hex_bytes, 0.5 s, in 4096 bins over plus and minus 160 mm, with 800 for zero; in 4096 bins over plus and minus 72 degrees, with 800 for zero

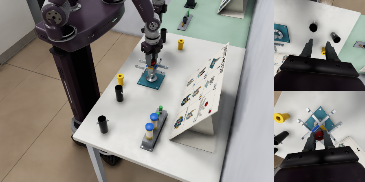R 53 791 953, 0 100 0, 81 0 58, 29. L 96 738 1220, 0 100 0, 40 0 92, 44. Base. Camera 920, -2 73 69, 100 3 0

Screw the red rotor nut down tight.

7FE7FF8098037FAE59FFF800800800800800800890800800800
